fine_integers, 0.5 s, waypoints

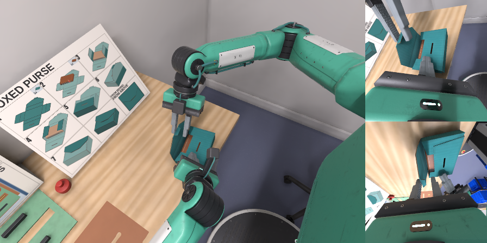R 491 -137 96, -8 46 -88, -98 -18 0, 26. L 425 -97 51, 50 -63 -60, -85 -20 -49, 0. Base. Camera 275 134 645, 34 -46 -82, -85 -52 -6
49065,-13693,9645,-21359,17807,5314,2622,42481,-9750,5094,19245,-19125,13546,0,0,0,0

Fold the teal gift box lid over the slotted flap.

45802,-14365,9461,-21321,17736,5216,2923,42575,-9747,5028,19282,-19097,13563,134,-5,15,4
